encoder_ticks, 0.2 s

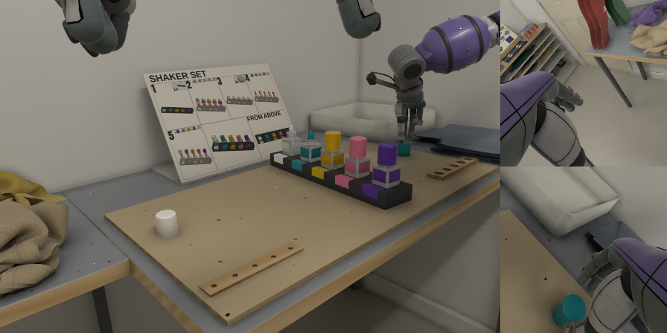R joints 118 117 -116 122 -135 91 -55, 189 -575 66, 0 1 -100, -38 -92 -1, 49, tips 15 15 124, 24 79 125, 6 79 125, -10 40 66. L joints 104 77 -46 127 73 -103 60, 431 329 331, 0 1 -100, -94 -34 0, 96, tips 15 12 123, 21 -106 124, 4 -106 125, -13 -107 122. Torso joints 438. Base. Camera 388 512 318, 20 -93 -30, -98 -20 -5
3394,3385,725,3439,507,3086,1421,49,15,15,124,24,79,125,6,79,125,-10,40,66,3228,2925,1529,3489,2876,881,2729,96,15,12,123,21,-106,124,4,-106,125,-13,-107,122,438,0,0,2048

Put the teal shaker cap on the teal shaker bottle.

3390,3378,708,3434,500,3072,1435,49,15,15,124,24,78,125,7,79,125,-10,40,66,3228,2924,1529,3489,2876,881,2729,96,15,12,123,21,-106,124,4,-106,125,-13,-107,122,438,0,0,2048
